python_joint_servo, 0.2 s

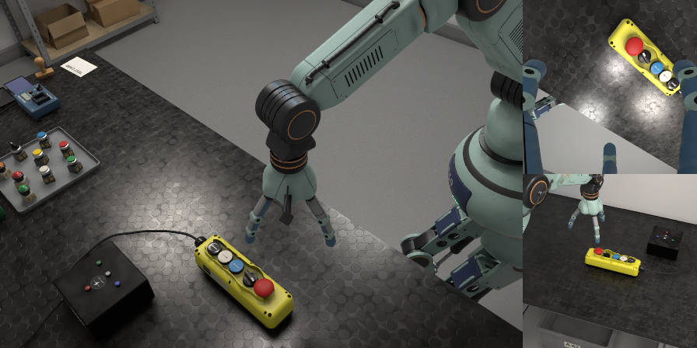R joints -30 30 77 -4 67 66, 491 281 254, 1 1 -100, 82 -58 0, 142, tips 0 -82 147, 71 41 147, -71 41 146. Torso joints 280. Camera 498 832 947, 5 -70 -72, -100 0 -7
arm.servo_j([-0.522, 0.516, 1.342, -0.069, 1.162, 1.159])
arm.gripper.move(0.142)
arm.move_thumb(0.000, -0.082, 0.147)
arm.move_index(0.071, 0.041, 0.147)
arm.move_middle(-0.071, 0.041, 0.146)
torso.move(0.280)

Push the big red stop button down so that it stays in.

finish()
